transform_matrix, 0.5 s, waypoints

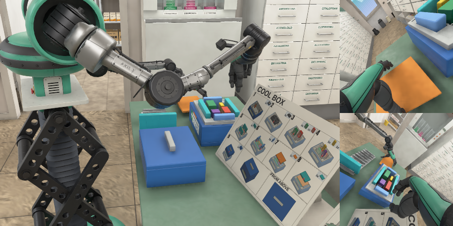R 563 -221 258, 2 1 -100, 33 94 1, 26, tips 15 26 124, 24 68 126, 7 67 125, -10 40 66, -21 39 59. L 606 189 28, 0 0 -100, -98 20 0, 96, tips 15 31 111, 21 -124 112, 4 -125 113, -12 -125 109, -29 -121 89. Base. Camera -86 -1085 630, 38 83 -41, 91 -41 1
right matrix: -0.943 0.332 0.022 0.563 0.332 0.943 0.007 -0.221 -0.018 0.014 -1.000 0.258; gripper: 0.026; thumb: 0.015 0.026 0.124; index: 0.024 0.068 0.126; middle: 0.007 0.067 0.125; ring: -0.010 0.040 0.066; little: -0.021 0.039 0.059
left matrix: -0.200 -0.980 0.003 0.606 -0.980 0.200 -0.003 0.189 0.003 -0.003 -1.000 0.028; gripper: 0.096; thumb: 0.015 0.031 0.111; index: 0.021 -0.124 0.112; middle: 0.004 -0.125 0.113; ring: -0.012 -0.125 0.109; little: -0.029 -0.121 0.089
base: 0.000 0.000 0.000

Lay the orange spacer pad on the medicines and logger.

right matrix: -0.943 0.332 0.022 0.562 0.332 0.943 0.007 -0.222 -0.018 0.014 -1.000 0.257; gripper: 0.027; thumb: 0.015 0.025 0.124; index: 0.024 0.068 0.125; little: -0.022 0.039 0.059
left matrix: -0.200 -0.980 0.005 0.606 -0.980 0.200 -0.003 0.189 0.002 -0.005 -1.000 0.025; thumb: 0.015 0.027 0.114; index: 0.021 -0.113 0.120; middle: 0.004 -0.114 0.121; ring: -0.012 -0.115 0.117; little: -0.028 -0.111 0.098
